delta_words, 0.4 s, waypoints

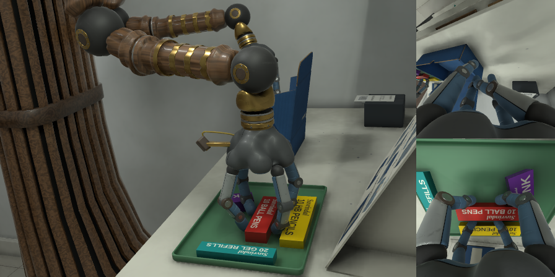R 66 429 831, 0 100 0, 90 0 44, 67, tips 0 -43 179, 43 -1 179, 0 44 179, -45 -1 179. L 157 352 1447, 26 88 -39, -4 42 91, 0, tips 0 -27 161, 32 -5 189, -1 -35 190, -24 -3 188. Base. Camera 1254, -3 30 95, 100 9 0

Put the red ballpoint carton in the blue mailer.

R left 1 down 2 tipaway 0 close 8t500506500i498500500m500498500r507500500 L right 0t500499499i500501500m501504499r492500501 B500500500
